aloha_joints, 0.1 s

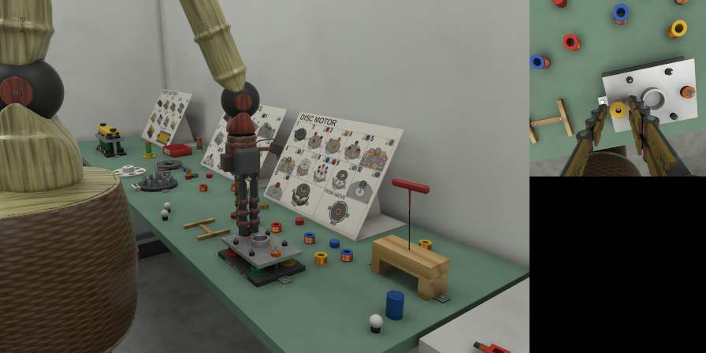R joints 13 6 43 109 0 21 169, 436 -90 79, 0 0 -100, -3 -100 0, 37. Torso joints 260. Base. Camera 98 -934 449, 40 87 -28, 91 -42 -1
[0.221, 0.104, 0.759, 1.902, -0.002, 0.368, 2.950, 0.28, 0.260, 0.000, 0.000, 0.000]

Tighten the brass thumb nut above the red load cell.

[0.220, 0.107, 0.759, 1.899, -0.003, 0.370, 2.891, 0.28, 0.260, 0.000, 0.000, 0.000]
